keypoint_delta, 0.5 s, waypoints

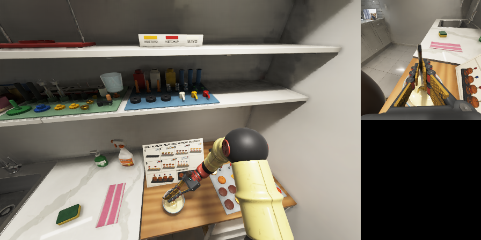R -55 737 301, -80 42 -42, -47 0 88, 9. Base. Camera 866, 0 57 82, 100 0 0

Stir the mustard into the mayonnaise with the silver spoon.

R501499498495500509503500494 B500500500
